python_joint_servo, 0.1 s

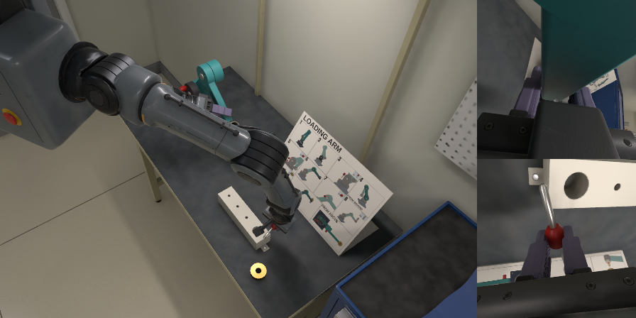R joints -8 83 -61 82 -8 9 103, 215 -585 101, 24 14 -96, 25 95 20, 21. L joints 31 -2 -74 64 -2 -11 90, 475 -270 243, 45 -80 -39, -30 -55 78, 38. Torso joints 582. Base. Camera -414 -753 1264, 56 27 -79, 44 -90 0
right.servo_j([-0.134, 1.442, -1.061, 1.438, -0.137, 0.149, 1.796])
right.gripper.move(0.021)
left.servo_j([0.541, -0.043, -1.295, 1.120, -0.030, -0.189, 1.562])
left.gripper.move(0.038)
torso.move(0.582)
base.move(0.000, 0.000, 0.000)

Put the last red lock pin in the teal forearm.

right.servo_j([-0.124, 1.487, -1.059, 1.530, -0.128, 0.146, 1.686])
right.gripper.move(0.000)
left.servo_j([0.512, -0.075, -1.241, 1.119, -0.058, -0.098, 1.627])
left.gripper.move(0.000)
